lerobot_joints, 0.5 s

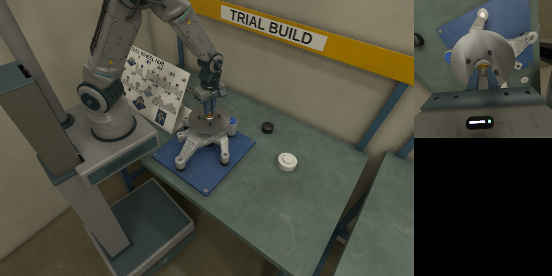R joints 61 25 39 131 -29 33 -82, 390 -168 207, 0 0 -100, -99 14 0, 18. Torso joints 605. Base. Camera -145 -734 882, 46 50 -73, 74 -67 1
{"j1.pos": 60.7, "j2.pos": 25.1, "j3.pos": 38.8, "j4.pos": 130.6, "j5.pos": -29.3, "j6.pos": 32.8, "j7.pos": -81.5, "grip.pos": 16, "t1.pos": 605.0, "forward.pos": 0.0, "left.pos": 0.0, "turn_left.pos": 0.0}

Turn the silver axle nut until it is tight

{"j1.pos": 46.7, "j2.pos": 22.0, "j3.pos": 22.2, "j4.pos": 130.6, "j5.pos": -16.4, "j6.pos": 29.9, "j7.pos": -25.4, "grip.pos": 0, "t1.pos": 604.8, "forward.pos": 0.0, "left.pos": 0.0, "turn_left.pos": 0.0}
